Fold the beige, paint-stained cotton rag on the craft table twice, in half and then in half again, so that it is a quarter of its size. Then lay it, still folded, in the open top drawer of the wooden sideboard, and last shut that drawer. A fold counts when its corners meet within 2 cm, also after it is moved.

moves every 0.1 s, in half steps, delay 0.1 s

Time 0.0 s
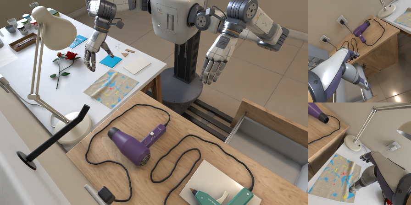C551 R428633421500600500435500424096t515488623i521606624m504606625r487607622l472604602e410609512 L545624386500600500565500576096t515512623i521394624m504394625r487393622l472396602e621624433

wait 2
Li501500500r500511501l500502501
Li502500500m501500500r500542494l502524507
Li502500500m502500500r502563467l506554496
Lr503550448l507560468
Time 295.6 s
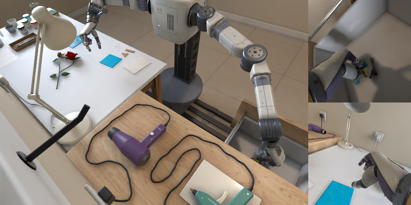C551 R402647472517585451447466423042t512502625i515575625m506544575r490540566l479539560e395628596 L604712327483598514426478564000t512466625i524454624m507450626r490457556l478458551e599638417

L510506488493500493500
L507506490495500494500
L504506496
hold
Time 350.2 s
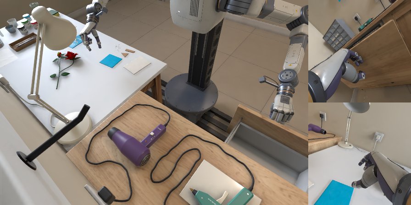C551 R402647473517585450447466423042t512502625i515575625m506544575r490540566l479539560e433599591 L614686358478586454537551577029t515476624i524430626m506433625r490460566l479461560e668623464

L425504423i503485500m501496501e480448357
L426504424m501495501e464424339
L426504427i503486500e450416341
L424502426i502486501m500495502e432424349
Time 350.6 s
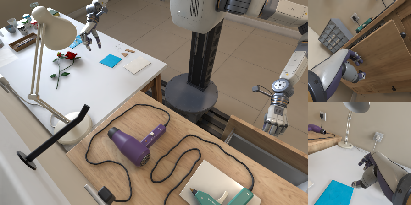C551 R402647473517585450447466423042t512502625i515575625m506544575r490540566l479539560e433599591 L602686344478586454537551578029t515476624i525430626m506433624r490460566l479461560e665613438

L425502423i502487501m500495502e422444367
L423502424
L426502427i502488500m501495501
Re500498500 L434502436e434494433
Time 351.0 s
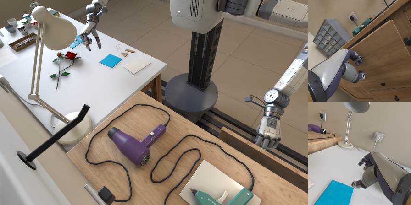C551 R402647473517585450447466423042t512502625i515575625m506544575r490540566l479539560e433599591 L589686330478586455538551578030t515476624i524429626m506432625r490460566l479461560e652601412

L439502444i503489501m501494501e446504452
L448502453e456510465
L453502459e461512471
L461502468i502490501
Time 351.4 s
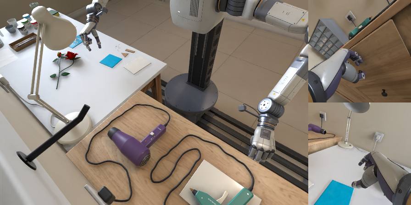C551 R402647473517585450447466423042t512502625i515575625m506544575r490540566l479539560e433599591 L580686319478586455538550578031t515476624i524429626m506431625r490460566l479461560e642601402

L465502475
L471502481i502491500
L475502485
L476504487i502490501m501492502
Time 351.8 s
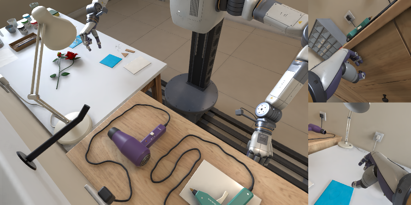C551 R402647473517585450447466423042t512502625i515575625m506544575r490540566l479539560e433598591 L576686315478586455538550578029t515476624i524430626m506433625r490460566l479461560e638602399

hold
Lm501490502
Lm501489502
Lt500502501i503485501m502486503
L486502500t500510500i503476499m502475501
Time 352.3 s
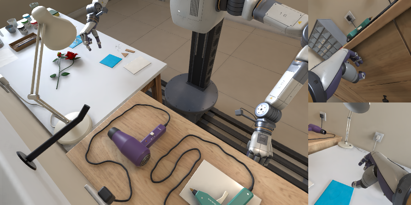C551 R402646473517585450447465423042t512502625i515575625m506544575r490540566l479539560e433598591 L576686315478586454537551577027t515476624i523432626m506435624r490460566l479461560e638603399

L495500513i503474499m502473501
L512490533i502475498m502474500
L528478550i502481498m502480499
L545480565m501492499
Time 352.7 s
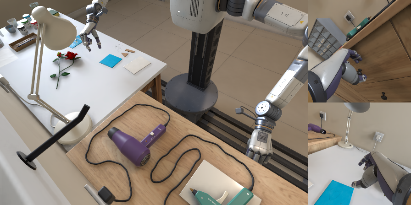C551 R402647472517585451446466423042t512502625i515575625m506544575r490540566l479539560e433598591 L577686318478586455538550578056t515485624i525414625m507414626r490460566l479461560e642602402

L552486569i499509501m499510500
L546490561i498515502m498515501
L534492545i498514501
L516494526i499508500m499506500
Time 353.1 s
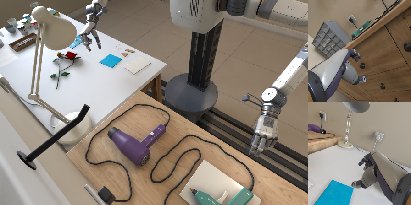C551 R402647472517585450447466423042t512502625i515575625m506544575r490540566l479539560e433598591 L587682332478587455539550578057t515486624i525413625m507415625r490460566l479461560e653599414

L507498510
hold
hold
hold
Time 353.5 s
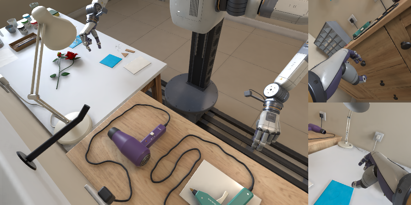C551 R402647472517585450447466423042t512502625i515575625m506544575r490540566l479539560e433598591 L589681335478587455539550578050t515486624i524421625m506420625r490460566l479461560e656598417

hold
hold
hold
hold
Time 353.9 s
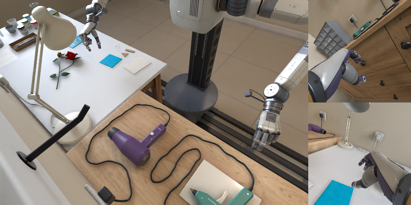C551 R402647472517585450447466423042t512502625i515575625m506544575r490540566l479539560e433598591 L589681335478587455539550578050t515486624i524421625m506420625r490460566l479461560e656598417

hold
hold
hold
hold
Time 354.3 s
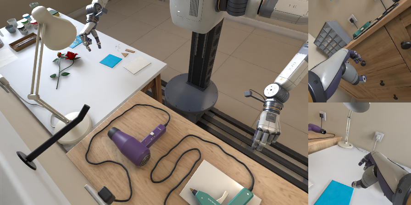C551 R402647472517585450447466423042t512502625i515575625m506544575r490540566l479539560e433598591 L589681335478587455539550578050t515486624i524421625m506420625r490460566l479461560e656598417

done
